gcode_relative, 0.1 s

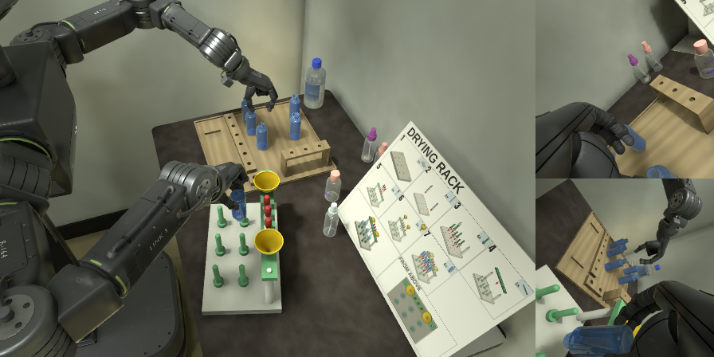R 447 -216 208, 41 -6 -91, 29 95 7, 28, tips 13 18 105, 20 57 105, 5 59 105, -8 35 50, -18 35 45. L 576 115 156, -1 -7 -100, -100 4 1, 32, tips 12 -17 105, 20 -62 106, 5 -61 105, -8 -34 56, -18 -33 50. Base. Camera 383 -762 875, 15 65 -75, 97 -24 -1

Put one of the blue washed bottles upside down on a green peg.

T1 G91 G1 X-0.1 Y-3.2 Z-2.6 A-1.0 B-0.8 C0.9 S12.9
T2 G91 G1 X0.4 Y-0.1 Z-5.3 A0.3 B-0.4 C-0.2 S31.6
